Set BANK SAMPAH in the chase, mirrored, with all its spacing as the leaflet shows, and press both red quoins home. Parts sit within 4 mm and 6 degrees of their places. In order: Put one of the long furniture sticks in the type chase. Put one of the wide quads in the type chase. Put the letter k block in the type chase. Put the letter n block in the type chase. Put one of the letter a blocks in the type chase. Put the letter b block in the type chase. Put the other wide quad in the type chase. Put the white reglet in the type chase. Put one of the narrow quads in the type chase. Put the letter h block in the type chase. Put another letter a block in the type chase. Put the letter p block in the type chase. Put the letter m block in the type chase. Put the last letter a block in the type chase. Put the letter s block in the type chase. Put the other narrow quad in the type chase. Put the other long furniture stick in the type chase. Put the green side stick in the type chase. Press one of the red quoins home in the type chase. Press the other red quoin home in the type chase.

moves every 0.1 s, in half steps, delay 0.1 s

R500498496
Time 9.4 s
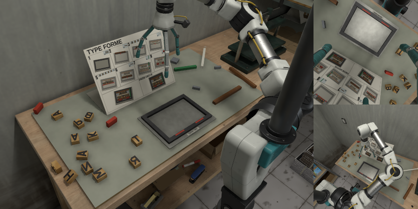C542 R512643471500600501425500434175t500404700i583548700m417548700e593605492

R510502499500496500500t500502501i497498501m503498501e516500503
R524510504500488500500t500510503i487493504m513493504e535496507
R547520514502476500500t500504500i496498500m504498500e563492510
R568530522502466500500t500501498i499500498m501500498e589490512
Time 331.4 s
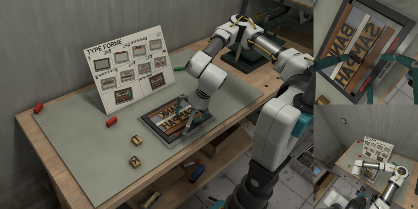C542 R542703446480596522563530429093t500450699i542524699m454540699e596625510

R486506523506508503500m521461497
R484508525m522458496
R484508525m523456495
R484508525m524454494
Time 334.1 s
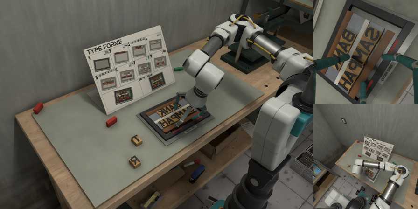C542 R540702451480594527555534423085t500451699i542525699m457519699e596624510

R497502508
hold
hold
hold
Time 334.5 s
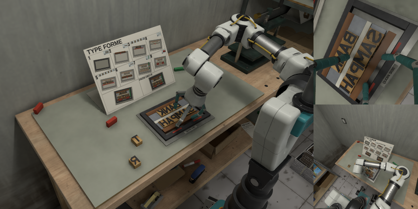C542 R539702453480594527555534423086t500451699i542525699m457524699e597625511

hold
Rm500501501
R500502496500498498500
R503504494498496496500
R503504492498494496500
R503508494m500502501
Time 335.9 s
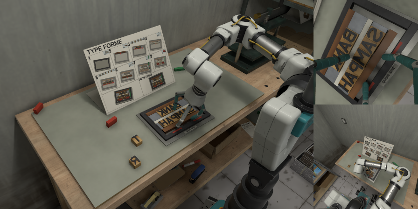C542 R539703452480595524557531424084t500451699i543526699m460523698e598626512

R494512503i499498500m496506503
Rm495506503
Ri498497500m494506503
Rm493506503
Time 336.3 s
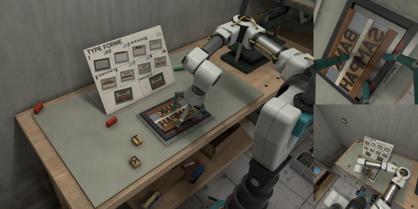C542 R539703452479595523557531424084t500451699i543526699m461524698e599626512

hold
Ri498497500m492506503
R496514502m491506503
R496512502i498496500
R496506502m490506503
R496500502
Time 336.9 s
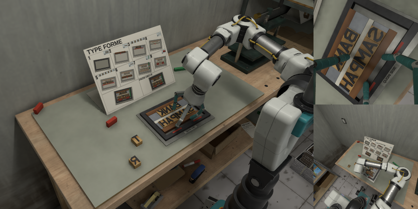C542 R539703452479595523557531424084t500451699i542525699m460524699e599626512

R498496500m490507502
R498494498m491506502
R498484496m503497499e498482498
R500474496m506495498
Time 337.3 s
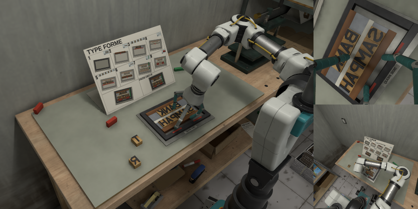C542 R538702453481595525557531424092t500451699i542525700m450530702e598626511

R500462496i499496500m506495498
R507452507500500498500t500502500i499499500m498501499
R518442526496504498500i500502500m501499500
R527448553494508495500t500501500i498501500
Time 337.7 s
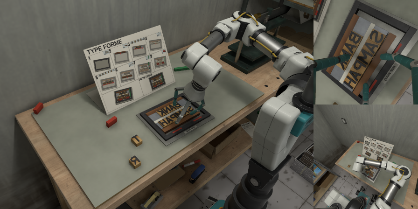C542 R539696454481595525557532424085t500452699i541522699m455526700e598621511

R535464578492510495500t500505499i493497499m508495499
R541482594491512493500t500502500i498499500m501499500
R543492600491512493500t500503500i499500500m504498500
R543494602491514493500i497499500
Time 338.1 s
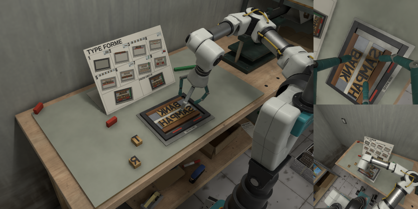C542 R545691466485597522554526420077t500455699i537521699m459523699e612620517

R543494600491514493500t500507500i491495499m509495499
R541496598491514493500t500504500i498498500m503498500
R541496600491514493500i498498500m503498500
R541496600491514493500t500507499i492495499m508495499e597508511
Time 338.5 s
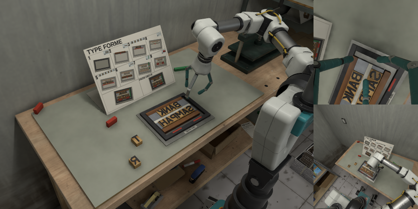C542 R552690483490598517548519414065t500460699i532518699m466520699e630623522

R543496600490514495500t500501500i499500500m501499500
R543496600490512495500t500505500i495497500m506497500
R545496599490512495500t500500501i503502501m499501501
R543496600490512495500t500499501i501500501
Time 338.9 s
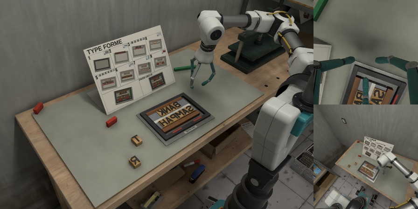C542 R559690500495599511542512410053t500465699i527516699m471516699e645624524

R539496602490514495500t500504499i495497499m505497499
R532498603490514495500t500502500i499499500m502499500
R524498607490512495500t500502500i498499500m503499500
R512502608492510497500t500506499i493496499m507496499
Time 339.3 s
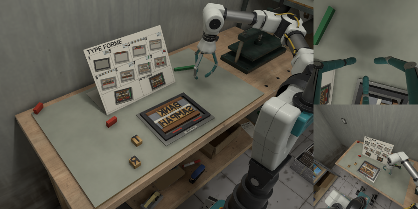C542 R566690518498600505535505406050t500467699i526515699m473515699e655626523

R500504608494508497500t500501500i499500500m500499500
R484508605t500500501i503502501m498501501
R471510600498504498500e457500504
R457512594
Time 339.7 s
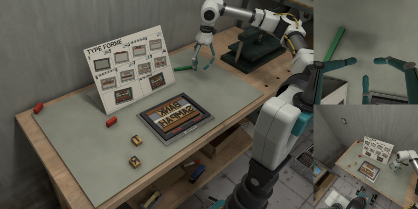C542 R566691536500600501531501405047t500469700i526515699m474515699e655627523

R449512594
R448514585
R453514576
R465516557
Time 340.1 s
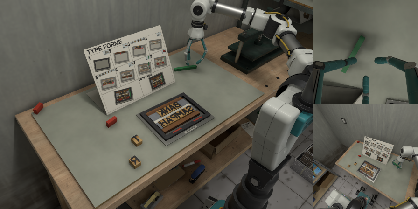C542 R558693551500600499530499405048t500469700i527515700m474515700e644627524

R477522534
R489520515
R496514504
hold
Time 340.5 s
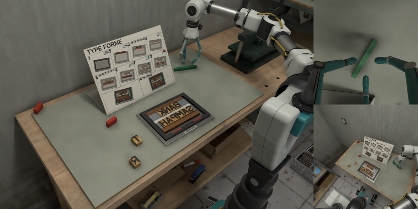C542 R554697558500600500530500405048t500469700i527515700m474515700e636629524

hold
hold
R500506496500500502500
R501516494
R501530494
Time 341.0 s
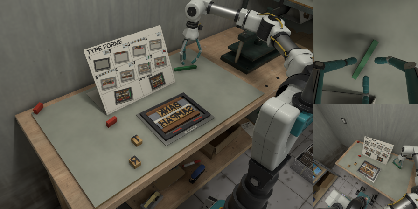C542 R554698558500600501530501405048t500469700i527515700m474515700e636629524

R501538494
R500540496
R500536496
R500530498
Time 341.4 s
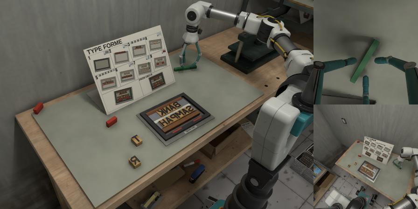C542 R554704558499600500530500405048t500469700i527515700m474515700e637632524

R498520498
R498512498
hold
hold
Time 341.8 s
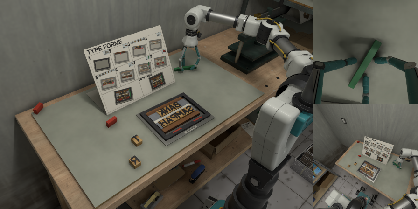C542 R554708558499600500530500405048t500469700i527515700m474515700e637634524

hold
hold
Rt500506500i495497500m505497500
Rt500512500i490494500m510494500
Rt500513500i489494500m511494500
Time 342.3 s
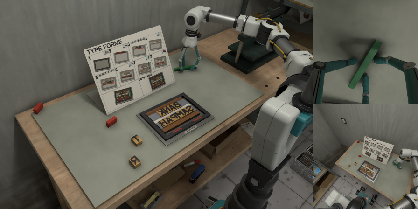C542 R554709558499600500530501405041t500473700i524514700m477513700e637634524

Rt500502499i498499499m502499499
Rt500506498i492496498m508495498
Rt500510497i489493496m512493496
hold
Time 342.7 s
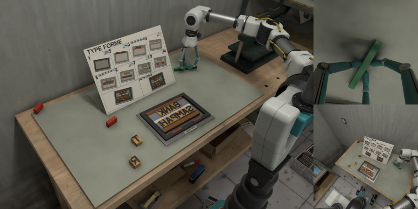C542 R554709558499600500530501405020t500483699i514509698m487508699e637634524

Rt500509498i495495498m505494498
Rt500508498i496495498m503495498
hold
hold
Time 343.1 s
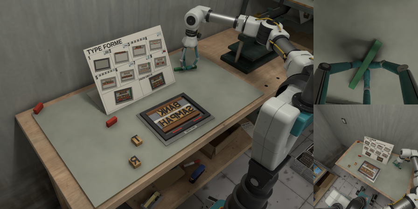C542 R554709558499600500530501405014t500483699i509508697m492508697e637634524

hold
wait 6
R500492496502500500500
R500488496
R500486496
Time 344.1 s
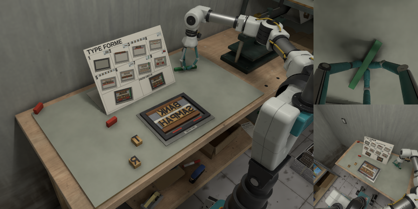C542 R554708558499600501530501405014t500483699i509508697m492508697e637634524

R500484496
R500486496
R502482496i500494499m501494499
R504472496t500508498i498495499m503495499
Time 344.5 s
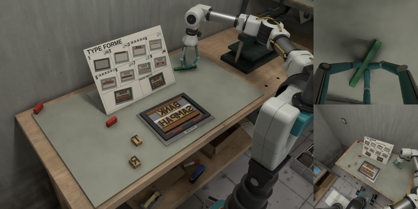C542 R554707558499600501530501405011t500484699i507507697m493507697e637633524

R509458493500498500500
R516448479500490500500
R521444464502478500500
R525456452502466502500
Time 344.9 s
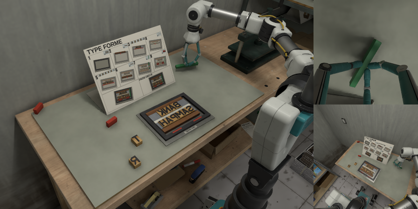C542 R555700556499600501533501406011t500485699i507507697m494508697e639631524

R523472444504458502500
R524486442502456502500
R522492442502454502500
R522494442502454502500e542496498
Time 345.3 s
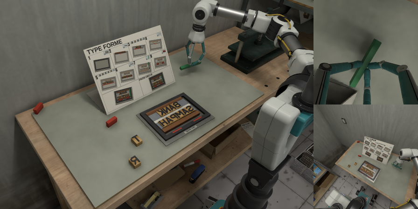C542 R559696548497600503554504416011t500485699i507507697m494508697e647629524

R522494442502454502500
R522494442502454502500
R522494442502454502500
R522496442502454504500
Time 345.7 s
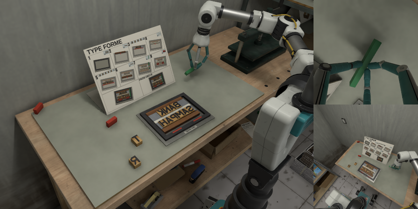C542 R563695538495600503574506433011t500485699i507507697m494508697e654629523

R522496440502454504500
R520496440500454504500
R518496439500454502500
R514496439500454502500
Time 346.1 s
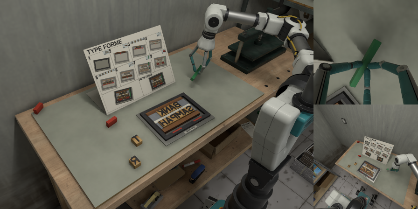C542 R567695529492600502589509455011t500485699i507507697m494508697e660629523

R510494439500452504500
R506494436500454504500
R502494436500454504500
R498496434500454504500
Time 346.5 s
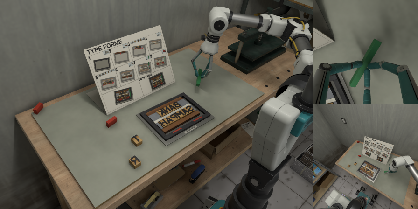C542 R569695519489599500597511480011t500485699i507507697m494508697e664630522

R492496433500454504500
R488496431498454504500
R483496428498454504500e488498503
R477496426498454504500
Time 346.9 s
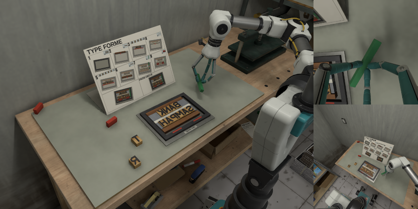C542 R568695508488599497599513507011t500485699i507507697m494508697e663631522

R473496425498454504500
R469496423498454504500
R467496423498454504500
R467496423498454504500
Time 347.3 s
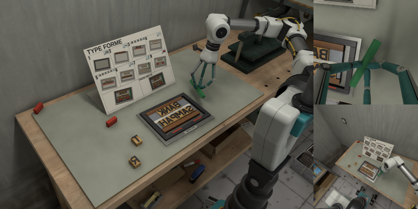C542 R563694496487599492593515533011t500485699i507507697m494508697e658630523

R467498425498454504500
R472508433498460504500
R475520445498470502500
R483530464498482502500
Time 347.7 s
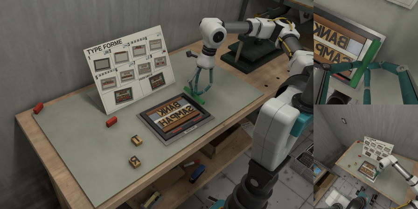C542 R558695484487598488582517554011t500485699i507507697m494508697e649632524

R490530479
R495520489
R499510494
R500502496
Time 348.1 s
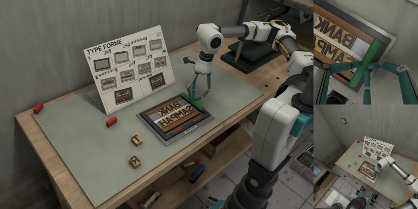C542 R556700481488598486579518559011t500485699i507507697m494508697e646634524

hold
R500498498502500500500
hold
hold
hold
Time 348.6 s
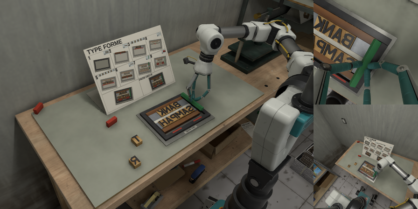C542 R556700481488598487579518559011t500485699i507507697m494508697e646635524

R498498496505500494500
R499500494509500489500
R495500491514500481500
R493502489518502476500
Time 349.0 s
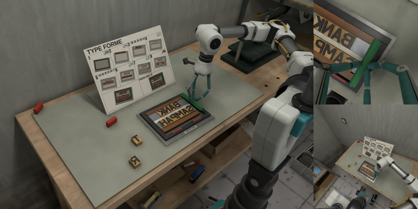C542 R557700481490599489579515559011t500485699i507507697m494508697e643634524

R491502489521502474500
R493502489520502476500
R495502493516502479500
R496500496511502485500
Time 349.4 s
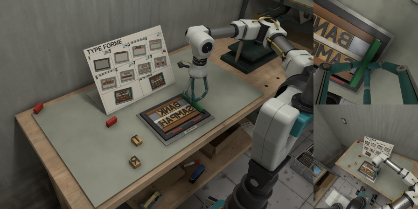C542 R556701480504600499580498559011t500485699i507507697m494508697e630631523

R498500496
hold
hold
hold
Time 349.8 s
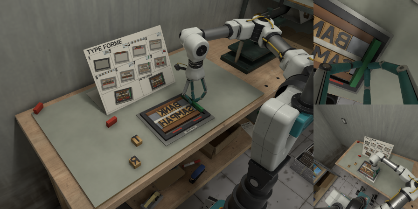C542 R556701480510599504581489558011t500485699i507507697m494508697e624629522

R498500498502500498500
R498502496504500496500
R496504496507498495500
R496504496509498495500
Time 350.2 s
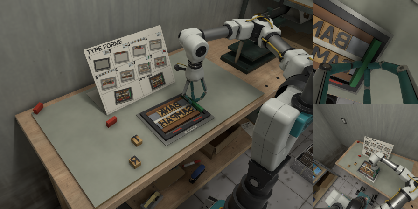C542 R556702480512599505580488558011t500485699i507507697m494508697e623629522

R496504496509500495500
R496502496507500495500
R498500496
hold
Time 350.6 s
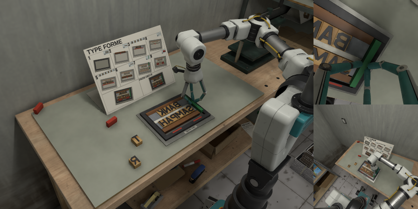C542 R556703480515598509580483558011t500485699i507507697m494508697e619629521

hold
Rt500505499i498496499m501495499
Rt500502500i499499500m500498500
Rt500499500i501500500m499500500
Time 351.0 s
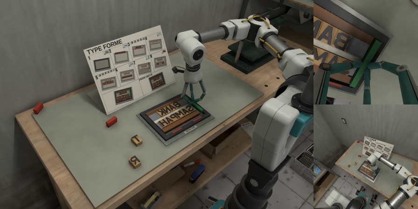C542 R556703480515598509579482558011t500484699i507507697m494508697e619628520

Ri502501500m499501500
Rt500498500i503501500m498501500
Rt500495500i506503501m493503501
Rt500494500i509503501m490504501
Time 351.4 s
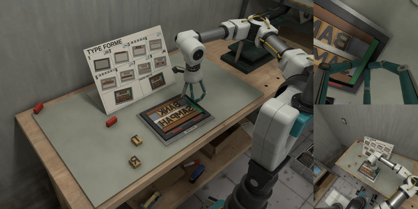C542 R556703480515598509579482558016t500482699i510509697m492509698e619628520

Ri508503501m491503501
Ri506501501m494501501
hold
Rm498500501
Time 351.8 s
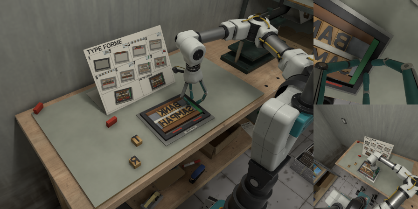C542 R556703480515598509579482558032t500477699i519511699m481512699e619628520

hold
Rm499500500
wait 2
R500492496
R500486496e506488501
R498478496
R498474496
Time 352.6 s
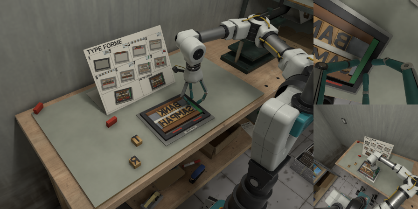C542 R556701480515598510579482558033t500477699i520511699m480512699e619628520

R500466496
R500456500500502500500t500498501i502501501m498501500
R501448512498514504500
R500450524495526508500t500497500i503502500m498501500
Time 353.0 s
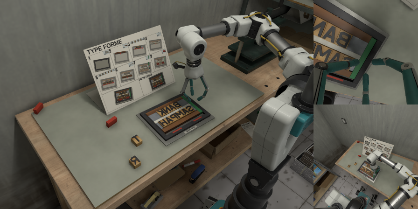C542 R556696480515598509580482558036t500476700i521512699m479512699e619625520

R501464534495536510500
R500478538495540512500t500498500m499501500
R500490538495542514500t500498500i502501500m498501500
R500496538495542514500t500497500i502501500m497501500
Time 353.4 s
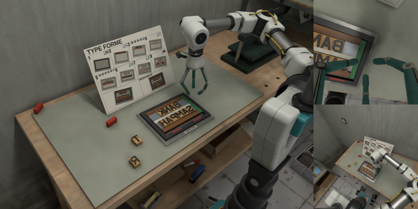C542 R555690486511599504590489541041t500473700i523513699m477513700e625623522

R500498538497542514500t500497500i503502500m497501500
R500500538497542514500m498501500
R501500536499542514500t500497500i503501500m498502500
R503500536499542514500i502501500m498502500
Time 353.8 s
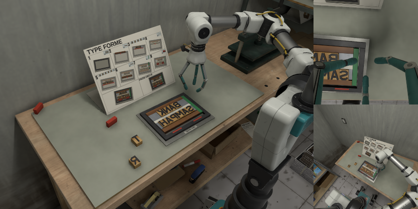C542 R555690492503600500598497518048t500470700i526515699m474515700e634625523

R501498536501542514500t500497500i502501500m497502500
R501498536501544514500t500498500i502502500
R501498536503544514500t500497500i503502500m497501500
R501498536503542514500m498501500e544500500
